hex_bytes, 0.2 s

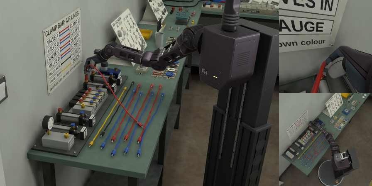R -259 817 1867, -40 86 -30, -60 0 80, 0, tips 13 32 103, 14 47 104, 5 38 53, -9 36 47, -18 35 43. Base. Camera 924, 1 45 89, 100 -3 0

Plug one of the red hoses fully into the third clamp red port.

7F77FF7EA800800800FFF7E56E888F7CB91089C8007F38278027F38278067E982A800800800
